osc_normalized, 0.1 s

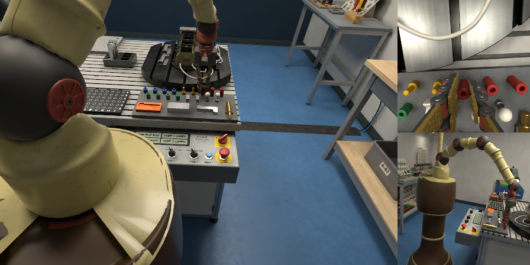R 627 -384 957, 0 0 -100, -23 -97 0, 16. Base. Camera -250 -154 1505, 72 -18 -67, -21 -98 4

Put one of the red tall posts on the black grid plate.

[-0.001, 0.001, 0.015, 0.000, 0.000, 0.000, 1.00, 0.000, 0.000, 0.000]
